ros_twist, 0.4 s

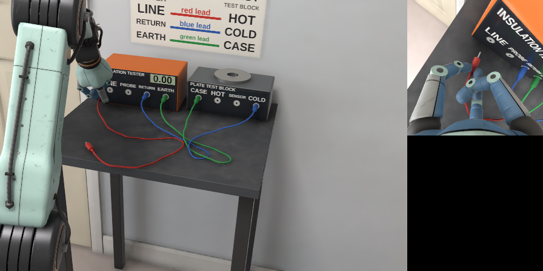R 524 268 854, 46 17 -87, 37 -93 2, 12, tips 0 -15 142, -18 -10 95, 1 6 143. Camera -393 -497 1366, 80 38 -47, 46 -89 6

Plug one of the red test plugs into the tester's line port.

twist: {linear: {x: 0.044, y: 0.013, z: -0.002}, angular: {x: 0.04, y: 0.04, z: -0.14}}
gripper: {position: 0.008}
thumb: {thumb_x: 0.000, thumb_y: 0.000, thumb_z: 0.000}
index: {index_x: 0.000, index_y: 0.000, index_z: 0.000}
middle: {middle_x: 0.000, middle_y: 0.000, middle_z: 0.000}
